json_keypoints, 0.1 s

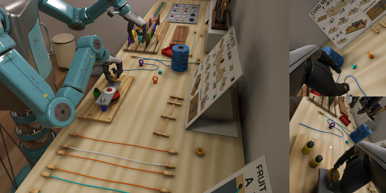R 400 2 85, 0 0 -100, 81 58 0, 19, tips 13 23 124, 18 70 125, 7 44 70. L 536 180 175, 0 0 -100, -95 30 0, 17, tips 15 -25 124, 15 -69 126, 7 -44 74. Base. Camera 376 -909 643, 14 79 -59, 98 -18 -1
{"right": {"points": [399.8, 2.4, 205.1, 384.4, -8.8, 85.1, 415.9, 13.6, 85.2], "thumb": [12.6, 23.4, 124.3], "index": [17.9, 70.0, 125.0], "middle": [6.7, 44.0, 69.9]}, "left": {"points": [536.3, 180.9, 294.6, 518.7, 185.8, 174.6, 553.9, 174.8, 174.7], "thumb": [15.2, -24.5, 124.3], "index": [15.2, -68.9, 125.8], "middle": [6.5, -43.8, 73.9]}, "base": [0.0, 0.0, 0.000]}

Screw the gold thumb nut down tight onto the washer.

{"right": {"points": [400.1, 2.3, 205.1, 388.9, -5.9, 85.1, 411.8, 10.4, 85.1], "thumb": [-2.8, 31.5, 124.3], "index": [32.3, 62.3, 125.0], "middle": [6.6, 44.0, 69.2]}, "left": {"points": [536.3, 180.8, 294.6, 518.9, 185.7, 174.6, 553.6, 174.9, 174.6], "thumb": [15.5, -25.1, 124.3], "index": [15.1, -68.7, 125.7], "middle": [6.5, -43.9, 74.1]}, "base": [0.1, 0.0, 0.000]}
